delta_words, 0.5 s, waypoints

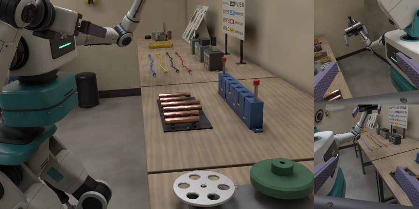R -204 62 842, 18 22 96, 93 28 -24, 128. L -110 -18 1239, -36 21 -91, -93 1 37, 128. Camera 372, -2 32 95, 100 6 0

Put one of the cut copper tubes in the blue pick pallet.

R right 54 down 63 away 38 tipnear 12 ccw 20 tipright 25 close 34 L right 0
